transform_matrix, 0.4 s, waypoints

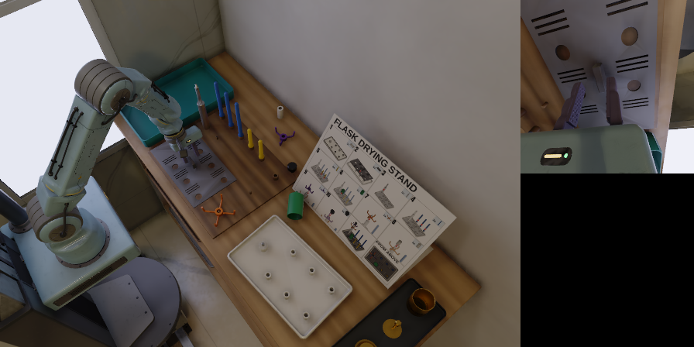R 465 48 51, -1 -32 -95, -100 0 1, 34. Base. Camera 246 -743 1145, 29 45 -84, 80 -60 -5
matrix: 0.001 -1.000 -0.011 0.465 -0.949 0.002 -0.316 0.048 0.316 0.011 -0.949 0.051; gripper: 0.034
base: 0.000 0.000 0.000

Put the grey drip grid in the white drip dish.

matrix: 0.000 -1.000 -0.009 0.470 -0.949 0.003 -0.316 0.041 0.316 0.009 -0.949 0.029
